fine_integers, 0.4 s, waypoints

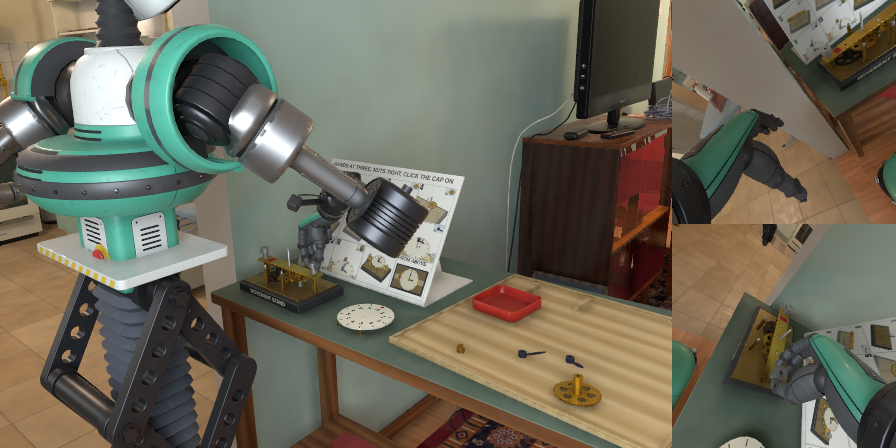R 407 21 922, 1 0 -100, 25 97 0, 14, tips 20 32 124, 24 65 126, 5 59 125, -10 41 58, -21 40 52. L 230 381 941, 0 1 -100, -100 0 0, 96, tips 15 12 123, 21 -106 124, 4 -106 125, -13 -107 122, -28 -104 102. Base. Camera -470 -890 1390, 69 66 -29, 68 -73 -5
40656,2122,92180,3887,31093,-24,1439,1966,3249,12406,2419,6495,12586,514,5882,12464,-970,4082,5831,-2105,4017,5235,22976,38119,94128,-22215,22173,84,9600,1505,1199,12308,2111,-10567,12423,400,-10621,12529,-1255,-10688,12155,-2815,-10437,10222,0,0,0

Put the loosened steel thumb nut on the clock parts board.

40487,2206,92668,3715,31098,-34,21,1101,4178,12055,2265,5757,12340,592,5565,12306,-1014,4227,5555,-2094,4087,5122,22880,38147,94147,-22211,22171,70,9600,1502,1199,12308,2112,-10567,12423,400,-10620,12530,-1256,-10690,12154,-2816,-10436,10223,-2,-3,1
